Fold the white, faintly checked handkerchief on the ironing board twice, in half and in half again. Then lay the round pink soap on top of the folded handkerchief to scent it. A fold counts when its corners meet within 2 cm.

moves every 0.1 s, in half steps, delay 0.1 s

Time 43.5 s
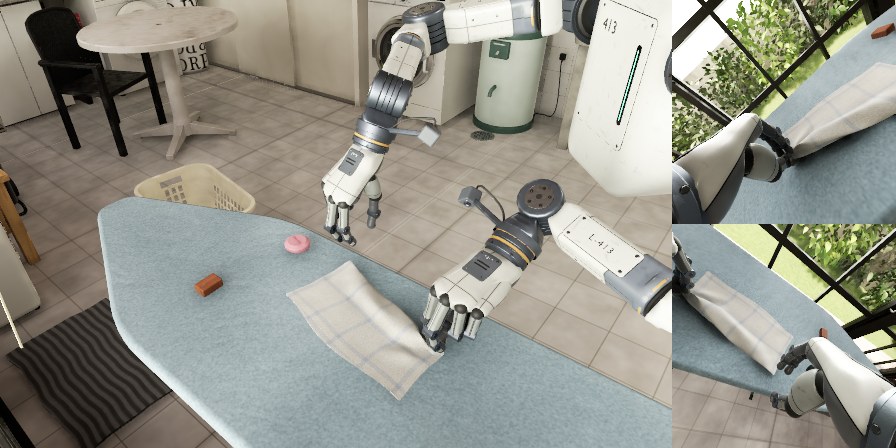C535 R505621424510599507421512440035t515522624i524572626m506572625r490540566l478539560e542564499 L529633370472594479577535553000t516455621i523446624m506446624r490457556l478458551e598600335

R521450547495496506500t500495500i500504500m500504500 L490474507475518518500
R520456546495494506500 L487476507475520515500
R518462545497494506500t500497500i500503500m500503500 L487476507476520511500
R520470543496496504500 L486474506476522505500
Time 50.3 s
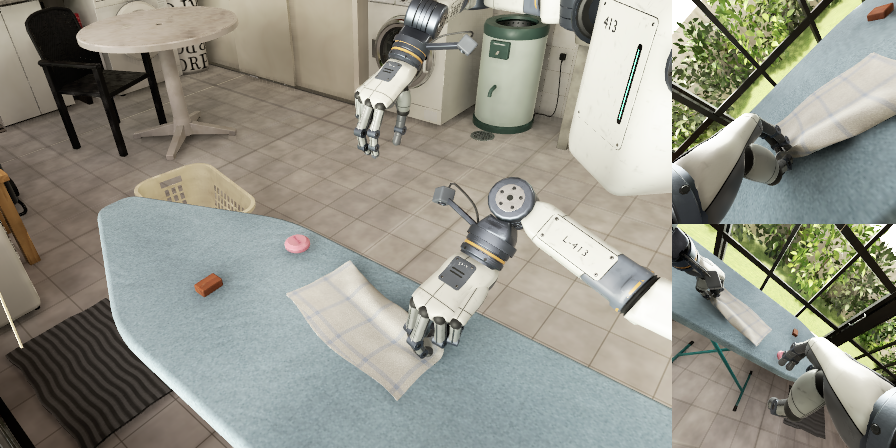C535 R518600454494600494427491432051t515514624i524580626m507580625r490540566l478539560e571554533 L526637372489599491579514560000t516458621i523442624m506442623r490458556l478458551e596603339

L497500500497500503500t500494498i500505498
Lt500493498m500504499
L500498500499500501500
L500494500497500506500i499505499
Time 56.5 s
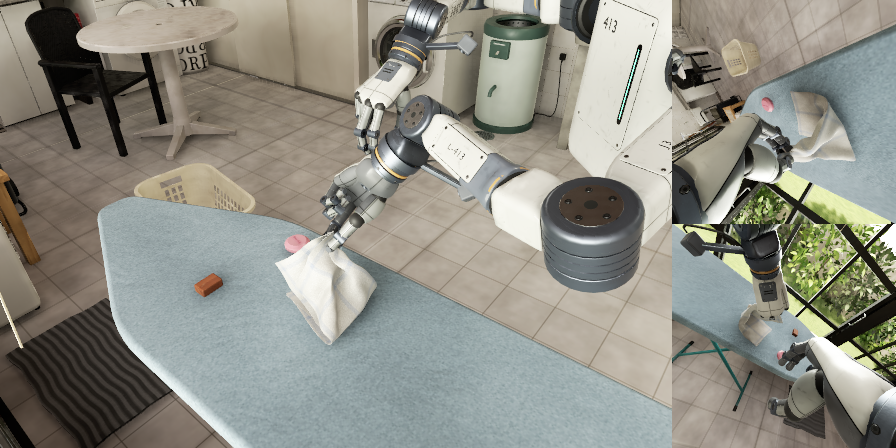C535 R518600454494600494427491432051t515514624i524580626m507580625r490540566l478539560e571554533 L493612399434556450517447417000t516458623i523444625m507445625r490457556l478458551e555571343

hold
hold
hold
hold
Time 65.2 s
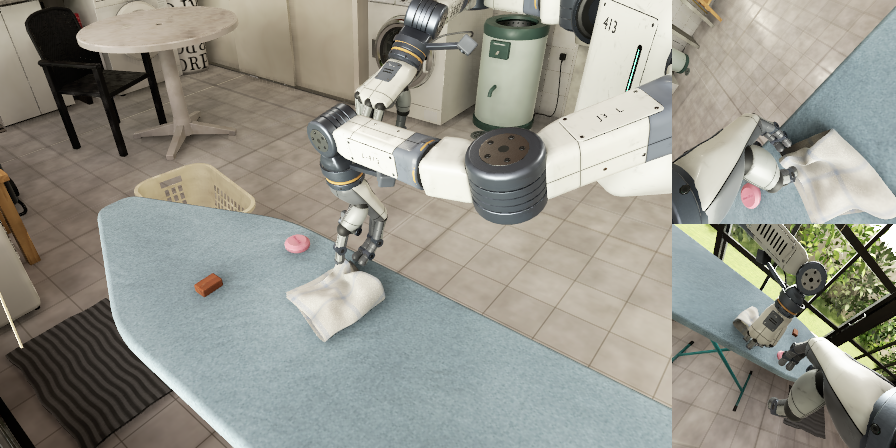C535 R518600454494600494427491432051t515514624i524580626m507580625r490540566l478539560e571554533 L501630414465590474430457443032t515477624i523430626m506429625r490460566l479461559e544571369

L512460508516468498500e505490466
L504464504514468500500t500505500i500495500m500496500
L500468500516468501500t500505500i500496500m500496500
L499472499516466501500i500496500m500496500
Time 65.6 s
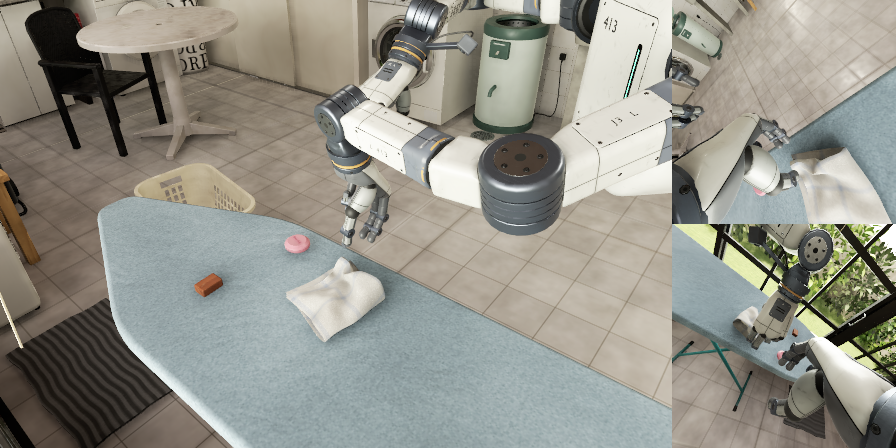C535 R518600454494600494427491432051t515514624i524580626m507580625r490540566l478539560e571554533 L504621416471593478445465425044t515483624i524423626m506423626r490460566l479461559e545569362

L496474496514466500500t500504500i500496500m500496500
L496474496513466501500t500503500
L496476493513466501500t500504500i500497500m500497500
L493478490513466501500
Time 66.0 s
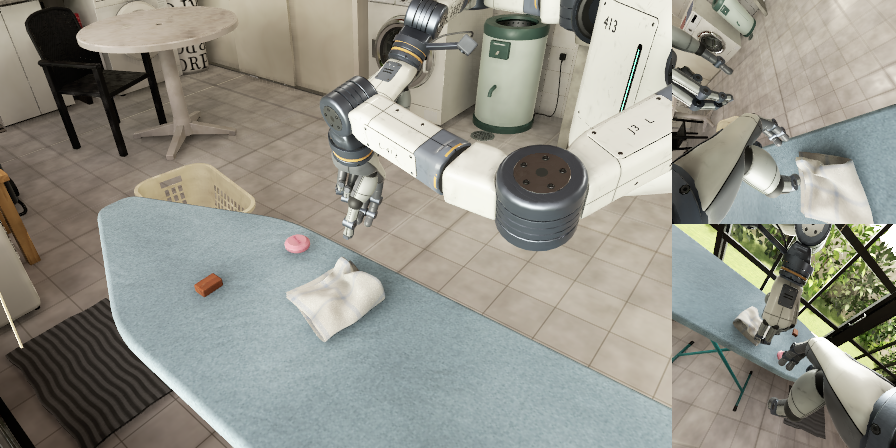C535 R518600454494600494427491432051t515514624i524580626m507580625r490540566l478539560e571554533 L503615416476595482466474410054t515487624i524418626m506419626r490460566l479461559e547569355

L490480490511468500500t500503500i500498500m500497500
L487480488511466500500
L485484483510466501500i500498500m500498500
L482488481510466501500
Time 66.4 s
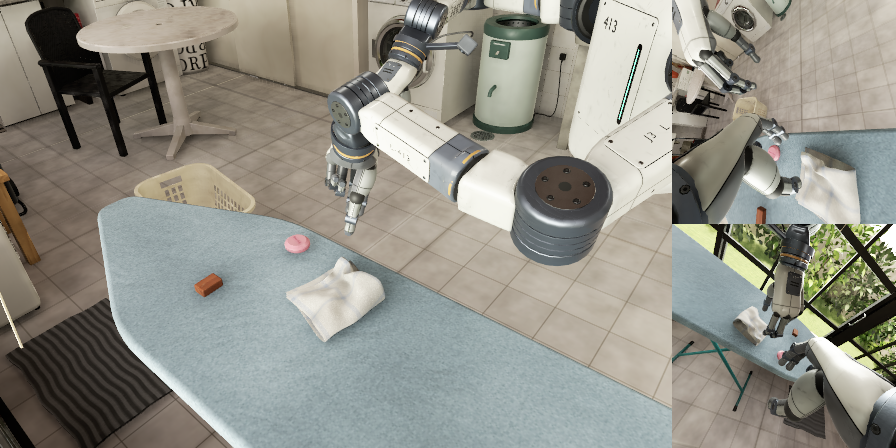C535 R518600454494600494427491432051t515514624i524580626m507580625r490540566l478539560e571554533 L501611414480597485491483402059t515491624i524416626m506416626r490460566l479461559e550570350

L478490479510464501500
L472492474510464501500
L475496474507468501500
L484498482503480500500
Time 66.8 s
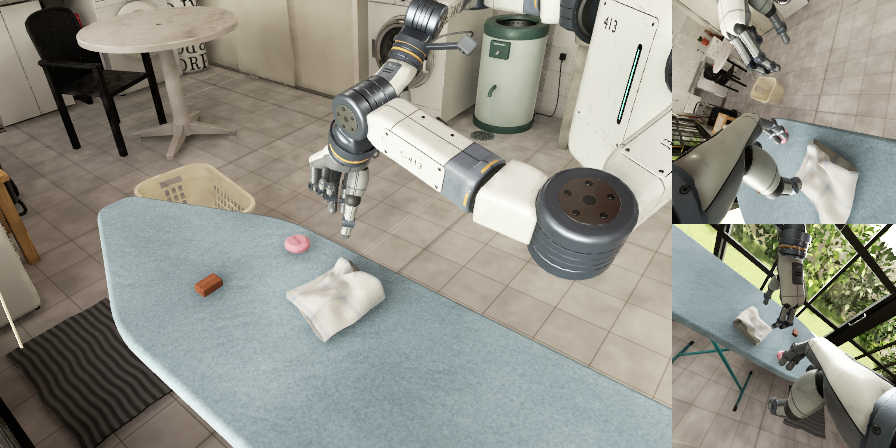C535 R518600454494600494427491432051t515514624i524580626m507580625r490540566l478539560e571554533 L497608409482598487518490402061t515491624i524415626m506415625r490460566l479461559e553570345

hold
L499500499
hold
R499500499 L503498494501498501500
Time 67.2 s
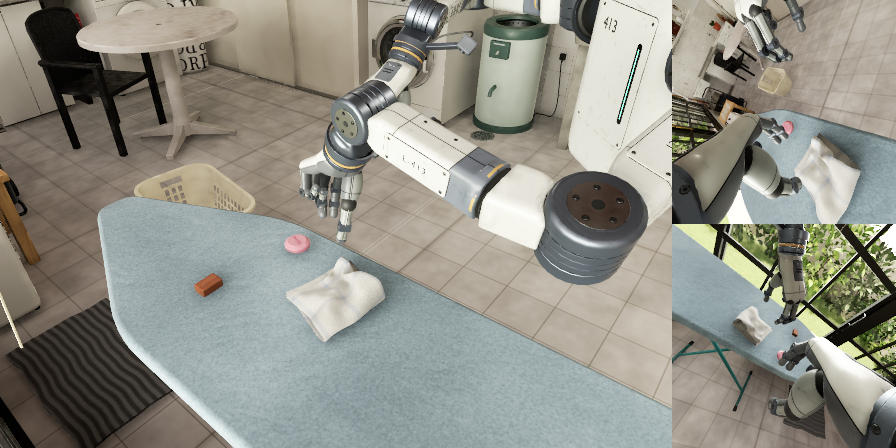C535 R518600454494600494427491432051t515514624i524580626m507580625r490540566l478539560e571554533 L495608406484598487526492404061t515491624i524415626m506415625r490460566l479461559e554570344

R490500488501506499500 L522490465504490498500e527494460
R480502478504510496500 L540480434508482497500e550486429
R475502468505510494500 L550478418508478497500
R473504464505510494500 L553478415510476495500
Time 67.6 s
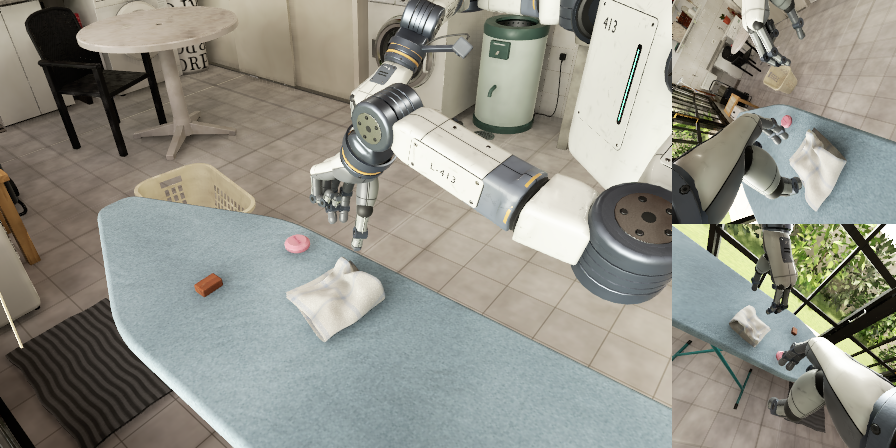C535 R515601451496600496424494435051t515514624i524580626m507580625r490540566l478539560e567554530 L501605397485598490535496407061t515491624i524415626m506415625r490460566l479461559e559569336

R473506464504508496500 L553480418510478495500
R473508461504506496500 L554484416510478495500
R475510457504504496500 L553490415510476495500
R476512455503502497500 L553494415510476495500
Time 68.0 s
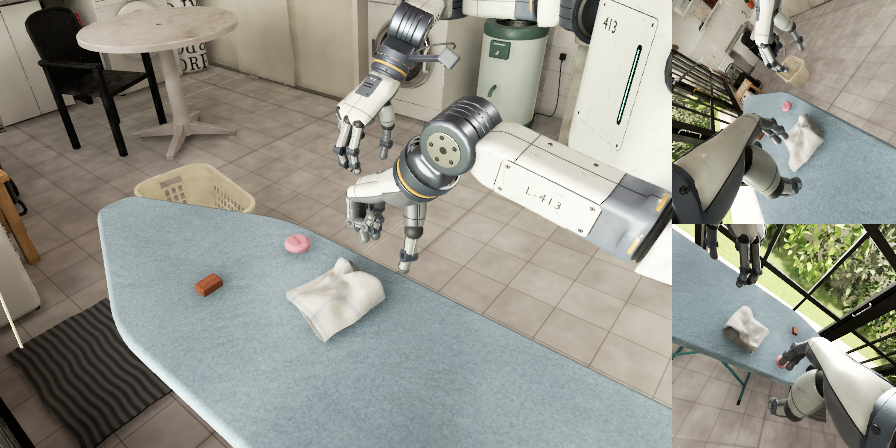C535 R509602442500600500420500439051t515514624i524580626m507580625r490540566l478539560e556555522 L513601379489599495551502414061t515491624i524415626m506415625r490460566l479461559e578565320

R476516453503500497500 L554494413511478494500
R476522450503500497500 L554494413511478494500
R477528446503500497500 L553494412510476495500
R476534441503500497500e464510442 L551496416510478495500
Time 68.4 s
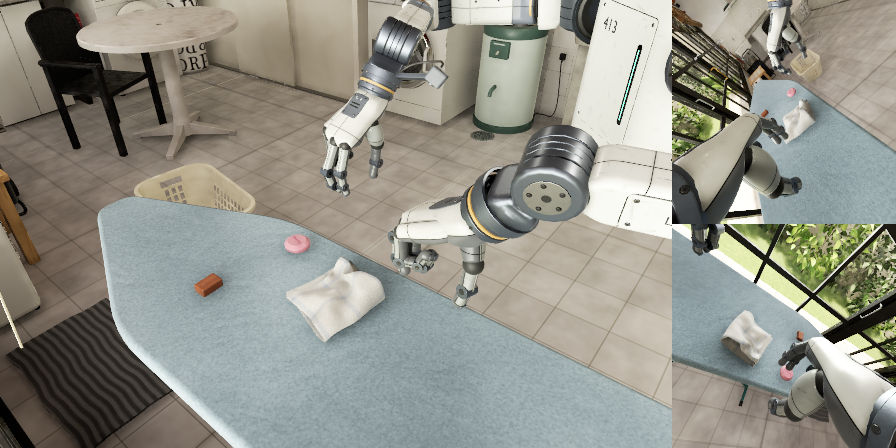C535 R504606432503600502420504440051t515514624i524580626m507580625r490540566l478539560e547557511 L525600360492600502566507425061t515491624i524415626m506415625r490460566l479461559e601554313

R477542440503500497500 L541498437507482496500
R478550438503500494500 L524498460503488497500
R483566443504500493500 L509500481501496499500
R486576451505500494500 L503500494
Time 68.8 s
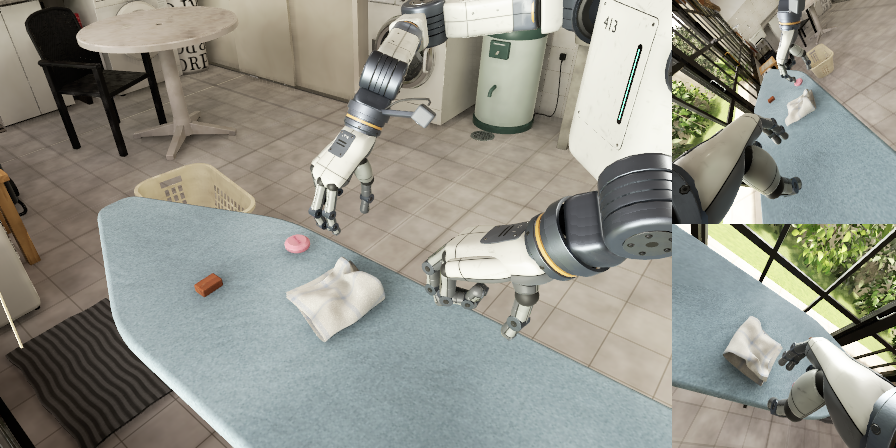C535 R500616418507600505421509440051t515514624i524580626m507580625r490540566l478539560e540561496 L533599349493600505574509433061t515491624i524415626m506415625r490460566l479461559e616541313

R491570469503500497500
R498554490 L500500500
R504540501500500500500
R506528505
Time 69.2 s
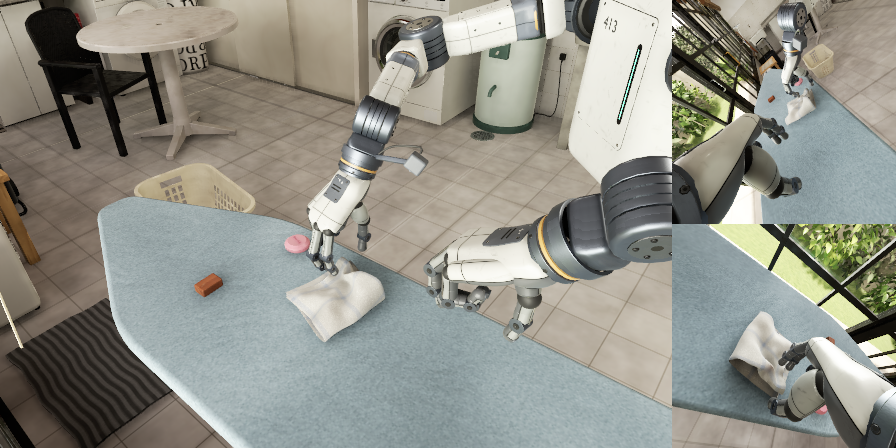C535 R499630413510599507421512440051t515514624i524580626m507580625r490540566l478539560e538568487 L533599348493600506574509433061t515491624i524415626m506415625r490460566l479461559e617541314

R512516508
R517510514
R519510515e505498518
R517512514
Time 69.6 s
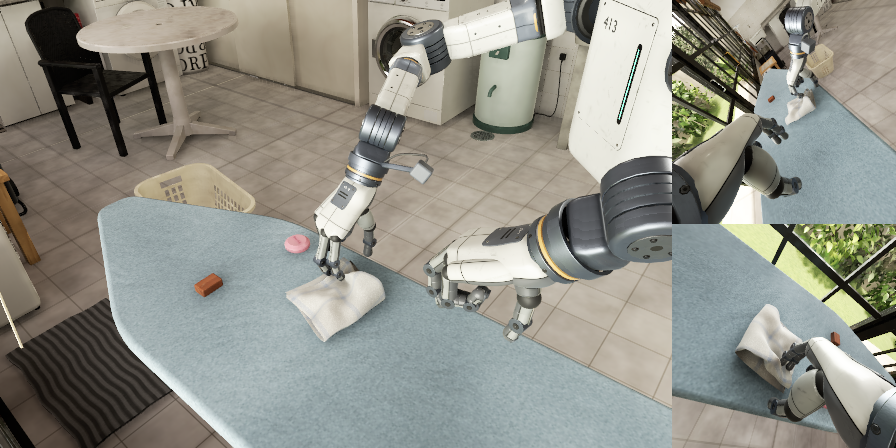C535 R501634415510599507421512440051t515514624i524580626m507580625r490540566l478539560e540571488 L533599348493600505574509433061t515491624i524415626m506415625r490460566l479461559e616541314

R513506510
R512504508
R509502505
R507500504
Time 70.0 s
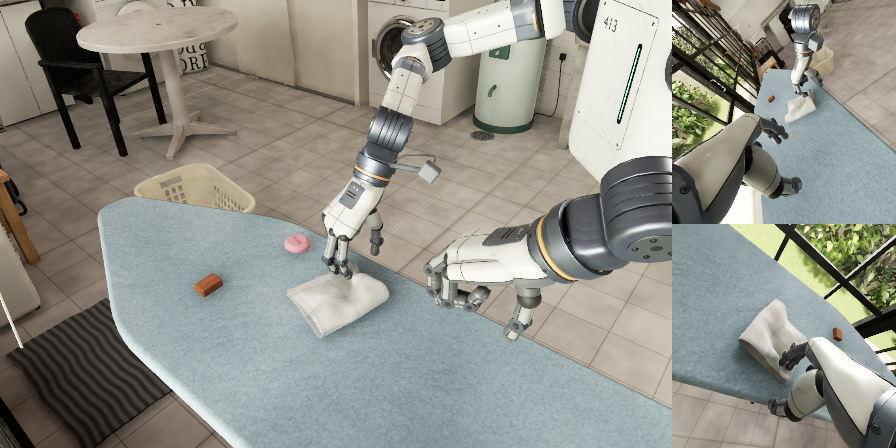C535 R504635417510599507421512440051t515514624i524580626m507580625r490540566l478539560e541571492 L533599348493600506574509433061t515491624i524415626m506415625r490460566l479461559e616541314

R506492505
R503480506
R495460511497500503500
R486444520495500506500
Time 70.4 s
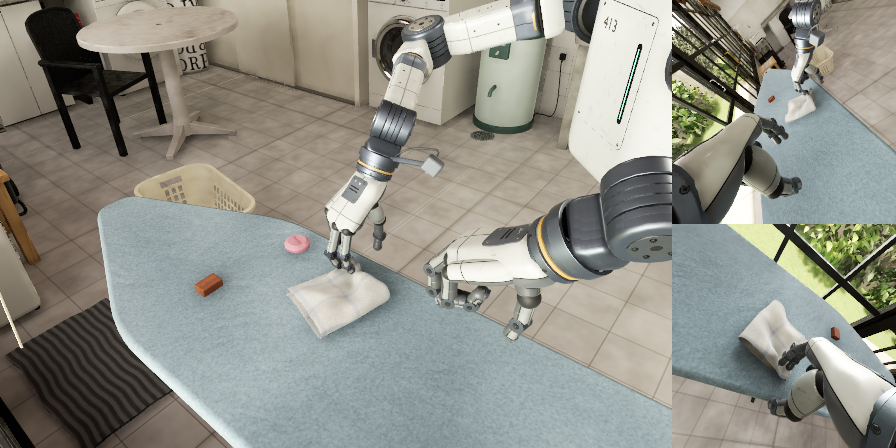C535 R505632419509599507421512440051t515514624i524580626m507580625r490540566l478539560e541570493 L533599348494600506574509433061t515491624i524415626m506415625r490460566l479461559e616541314

R476440532495500509500
R467446538493500510500
R477468525
hold
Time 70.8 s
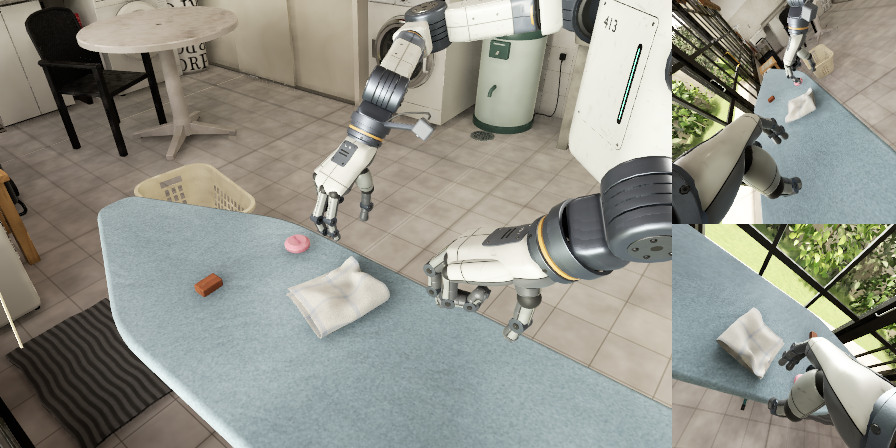C535 R499620425503600502420504440051t515514624i524580626m507580625r490540566l478539560e542565501 L533599348493600506574509433061t515491624i524415626m506415625r490460566l479461559e616541314

R500500500500500500500
hold
R494502503t500494500i500506500m500505500
R469504512499504501500t500491500i500509500m500508500
R443506520497508503500t500495500i500505500m500505500
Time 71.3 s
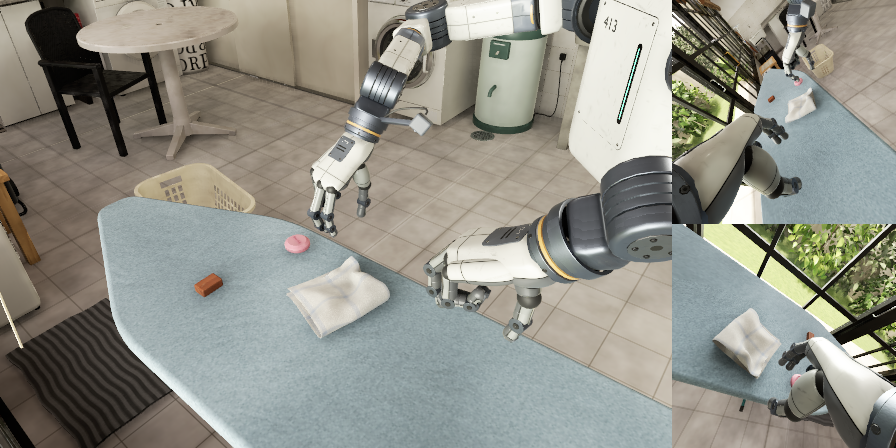C535 R499620426503600502420503440053t515513624i524581626m507581625r490540566l478539560e543564502 L533599348493600505574509433061t515491624i524415626m506415625r490460566l479461559e616541314

R431512526499510504500t501493500i500506500m500506500e493498487
R431516526499510504500
R433522525497508506500
R440528523496508504500t500499500
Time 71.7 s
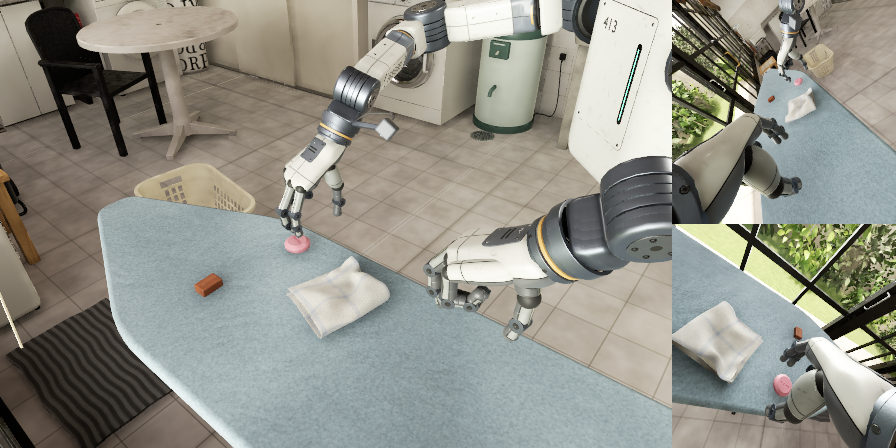C535 R485622430501600501416501445070t515504624i524590626m507589625r490540566l478539560e542564500 L533599348494600505574508433061t515491624i524415626m506415625r490460566l479461559e616541314

R464520515
R487508505
hold
hold
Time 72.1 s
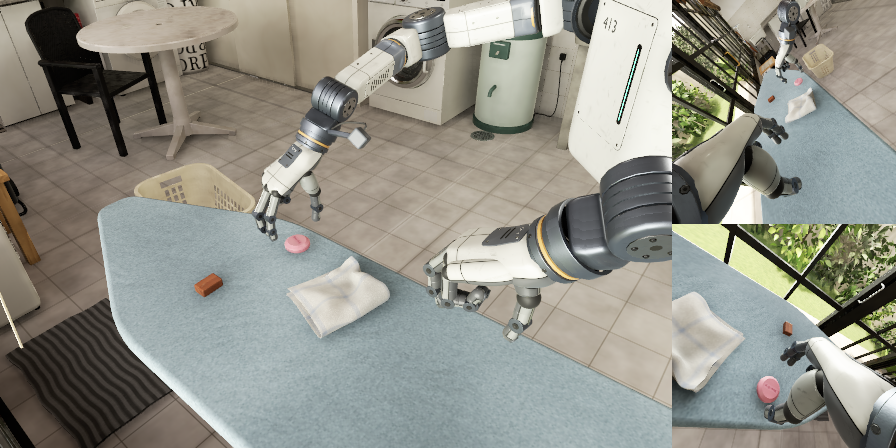C535 R476626433499600499415498448072t515503624i524591626m507590625r490540566l478539560e541567497 L533599348493600505574508433061t515491624i524415626m506415625r490460566l479461559e616541314

hold
hold
R502522504
R502542507
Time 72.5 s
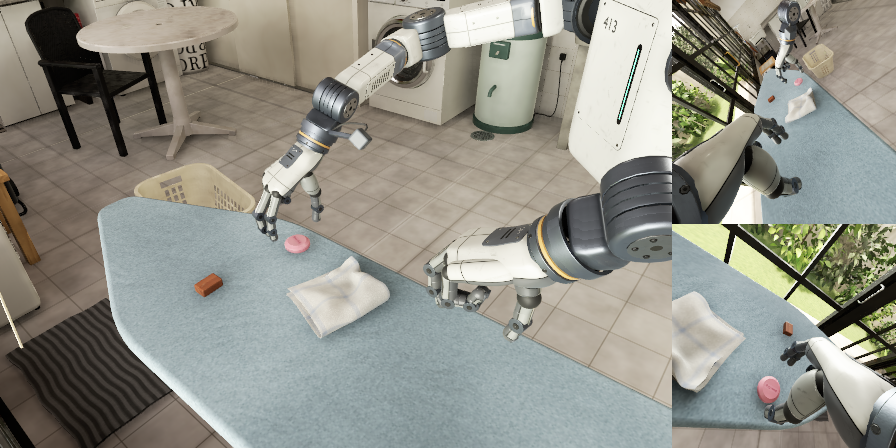C535 R476626433498600499415498448072t515503624i524591626m507590625r490540566l478539560e541567497 L533599348493600505574509433061t515491624i524415626m506415625r490460566l479461559e616541314

R500544506
R500534503
R500524500
R501516499
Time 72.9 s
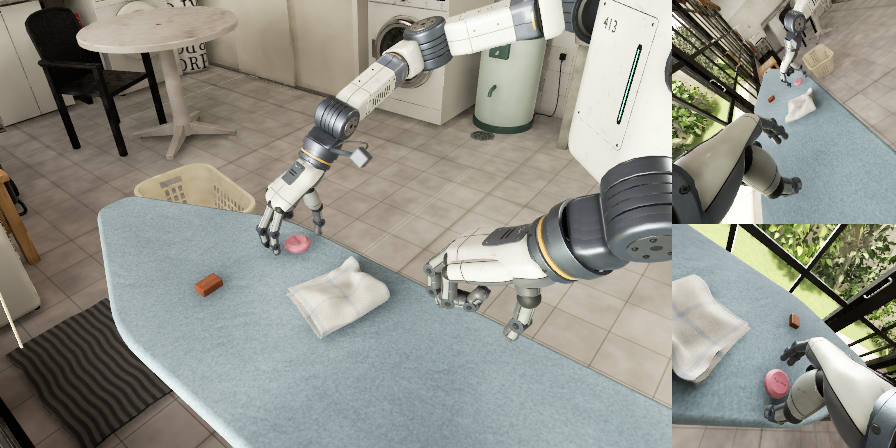C535 R476635435499600499414498448072t515503624i524591626m507590625r490540566l478539560e542571496 L533599348493600505574509433061t515491624i524415626m506415625r490460566l479461559e616541314

hold
R500502500
hold
hold
Rt500507500i500495500m500494500
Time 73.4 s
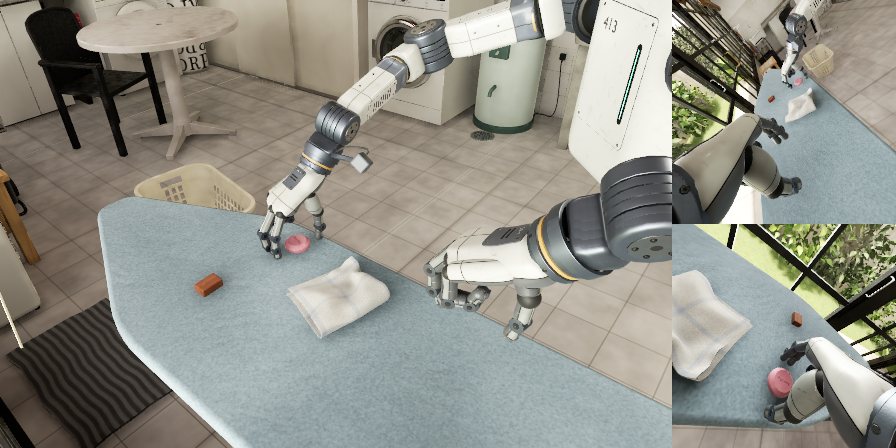C535 R477637434499600499415498448072t515503624i524591626m507590625r490540566l478539560e542572495 L533599348493600505574509433061t515491624i524415626m506415625r490460566l479461559e616541314

Rt500513500i500489500m500488500
Ri500489500m500488500
Rt500504500i500490500m500495500
Rt500503500i500495500m500496500
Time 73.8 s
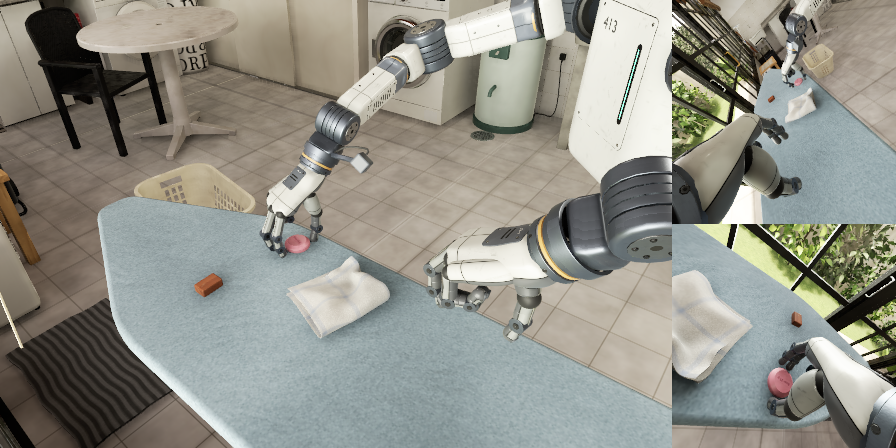C535 R477637434499600499415498448050t515514624i524580626m507579625r490540566l478539560e542572495 L533599348493600505574509433061t515491624i524415626m506415625r490460566l479461559e616541314

Rt500503500
Rt500499500m500499500
Rt500504499i500497499m500498499r500500499l501500499
Rt500508499i499493499m500496499r500500497l501500497
Rt500512499i499492499m500494499
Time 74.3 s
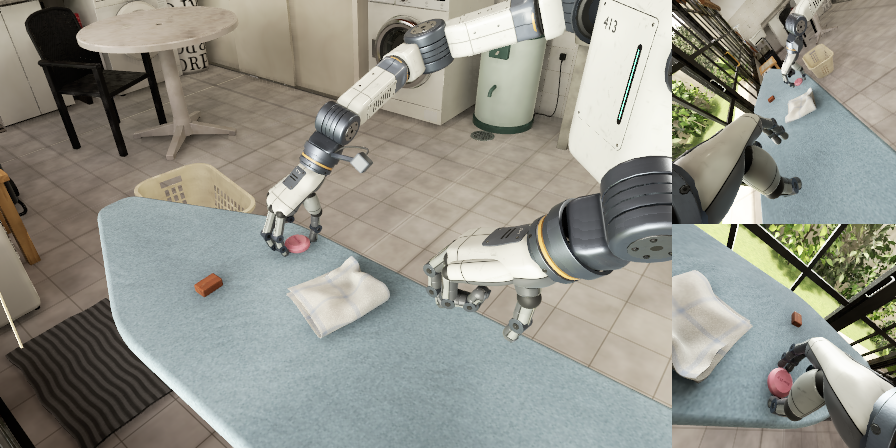C535 R477637434499600499415498448044t515516624i524575625m507576625r490540566l479539559e542572495 L533599348493600505574509433061t515491624i524415626m506415625r490460566l479461559e616541314

Rt501511499i499493499m500494499r500500497l501500497
Rr500500497l501500497
Rt501512498i499492499m500494499
Rr500500497l500500498
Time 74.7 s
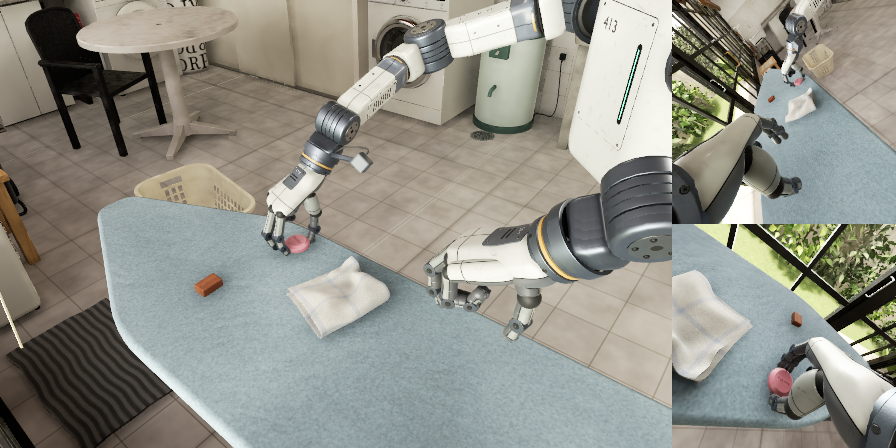C535 R477637434499600499415498448040t515518624i524573625m507574625r490540562l479539555e542572495 L533599348493600505574509433061t515491624i524415626m506415625r490460566l479461559e616541314

Rr500501497l500500498
Rl500500498
hold
R500498500t501513498r500501498l500501498
R499490501
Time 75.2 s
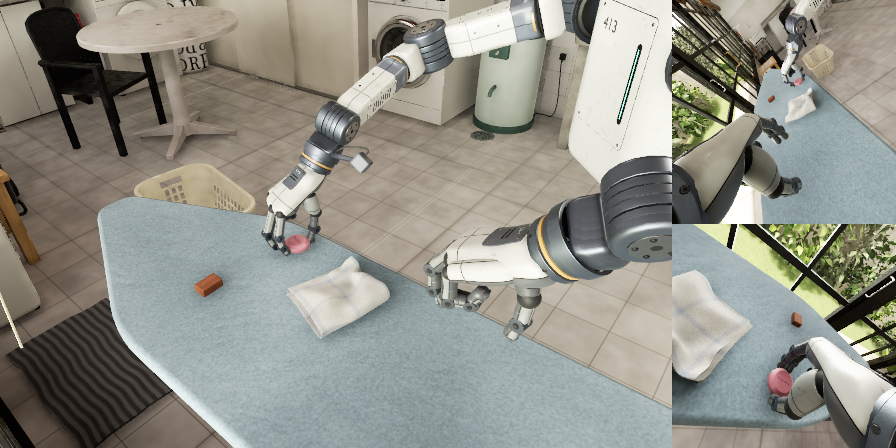C535 R476637434499600499415498448039t515519624i523572625m507574625r490541559l479539553e542572495 L533599348493600505574509433061t515491624i524415626m506415625r490460566l479461559e616541314

R499474501
R500448500r500501499l500501499e495470511
R501430496e493460513
R511438477
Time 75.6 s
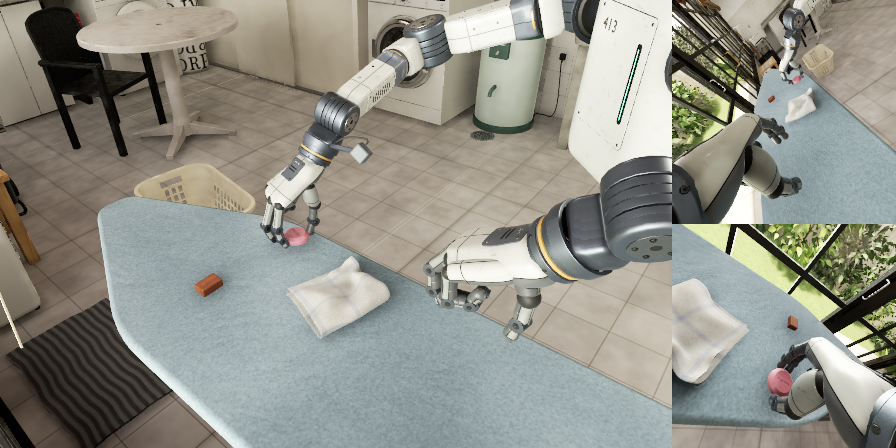C535 R476631434499600499415498448039t515518624i523572625m507574625r490542557l478540551e542569497 L533599348494600505574509433061t515491624i524415626m506415625r490460566l479461559e616541314

R521456454i500493499r499501499l500501500
R532472431
R537482417
R540494414
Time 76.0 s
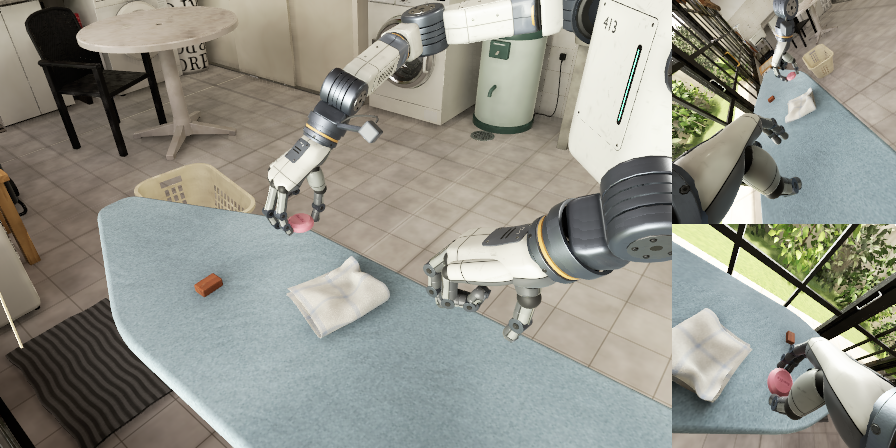C535 R481620425499600499415498448039t515519624i524572626m507574625r490543556l478542551e540564495 L533599348494600505574508433061t515491624i524415626m506415625r490460566l479461559e616541314

R541504412
R541520415e488510440
R537526422
R521518454
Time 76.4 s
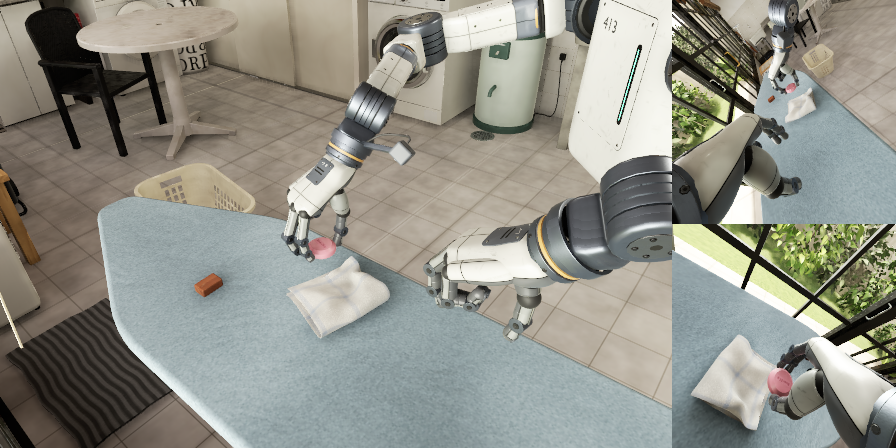C535 R490621407499600499415498448039t515519624i524572626m507574625r490543556l478542551e537566483 L533599348494600505574508433061t515491624i524415626m506415625r490460566l479461559e616541314

R507506484
R500500500
hold
R500504500
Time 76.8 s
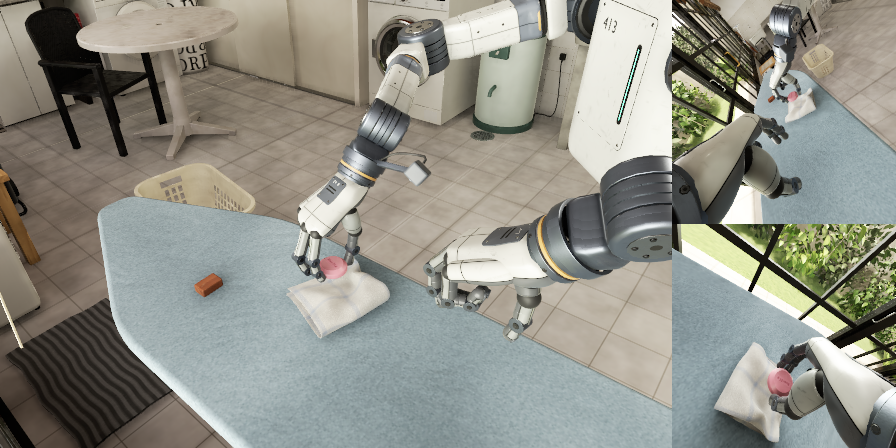C535 R493624401499600499415498448039t515519624i524572626m507574625r490543556l478542551e537567478 L533599348494600505574508433061t515491624i524415626m506415625r490460566l479461559e616541314

R500528500
R500550500
R500548500
R500534500
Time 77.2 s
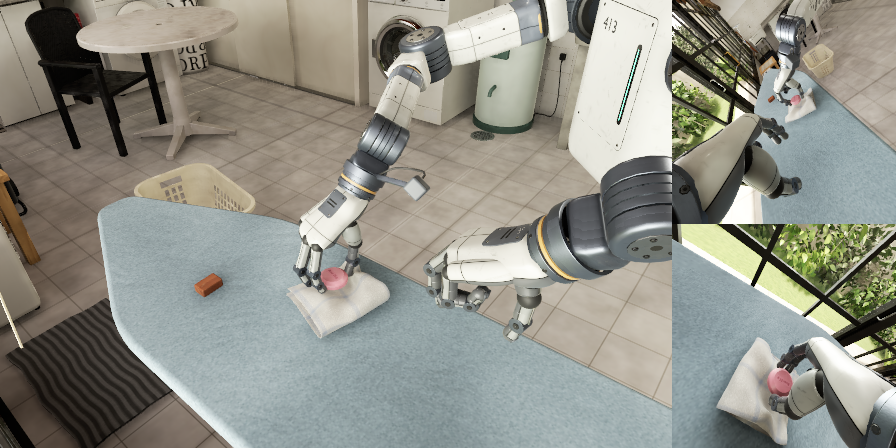C535 R493631401499600499415499448039t515519624i524572626m507574625r490543556l478542551e538571477 L533599348493600505574508433061t515491624i524415626m506415625r490460566l479461559e616541314

R500520500
R501512499i499492499m499493499
R500506500t501508499i499496499m499497499r500499502l500499501
Rt500499500i499505500m500504500r500499504l501499503
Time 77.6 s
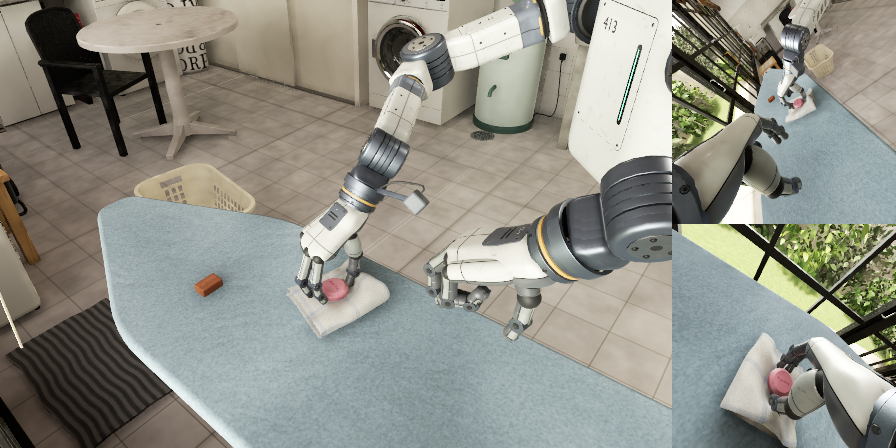C535 R493635401499600499415499448039t515518624i524572626m506573625r490543556l478542551e539573476 L533599348493600505574509433061t515491624i524415626m506415625r490460566l479461559e616541314

Rt500493500i499511500m500510500r501497507l501497506
Rt500491500i500511500m500510500r500498508l501498507
R500500500
Rt500496500m500502500
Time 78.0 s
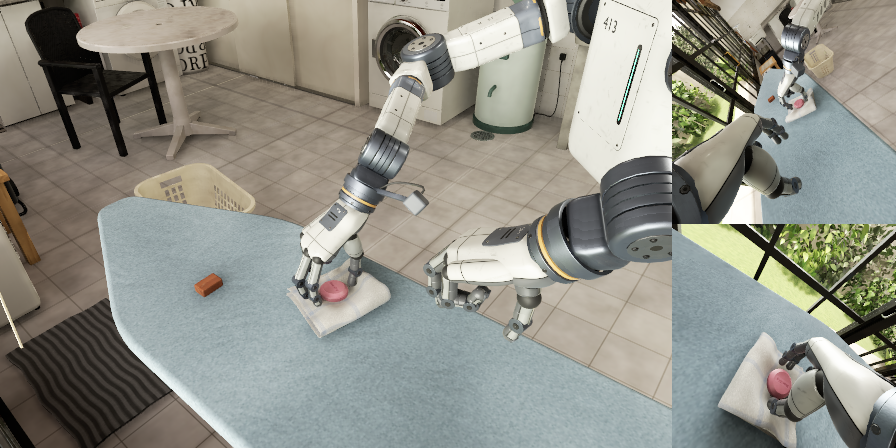C535 R493635401499600499415498448056t515512624i524582626m506583625r490540564l479539558e539574476 L533599348493600505574509433061t515491624i524415626m506415625r490460566l479461559e616541314

Rt500499500l500500501
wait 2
R500478500t500497500i500503500m500503500
R501456501t500495500i500505500m500505500
R506438503e490466513
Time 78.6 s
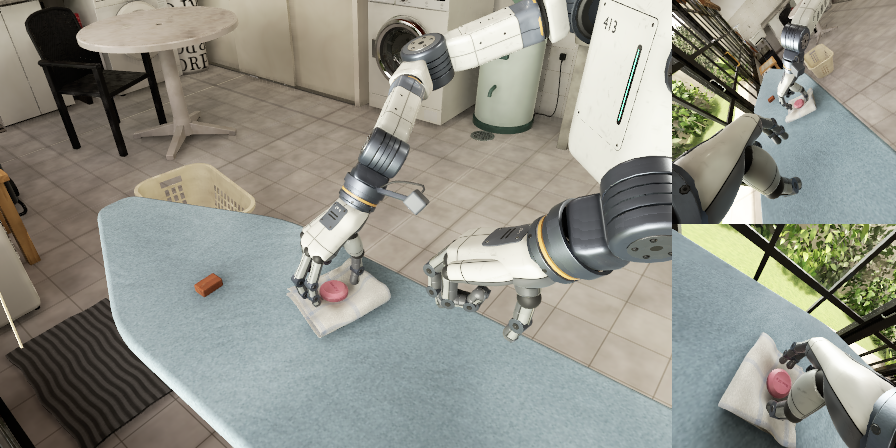C535 R493633401499600499415498448060t515509624i524584626m506584625r490540566l478539559e538573477 L533599348494600506574509433061t515491624i524415626m506415625r490460566l479461559e616541314

R512428508t500496500i500504500m500504500e489458517
R520414514
R530406517t500498500m500502500
R537400521
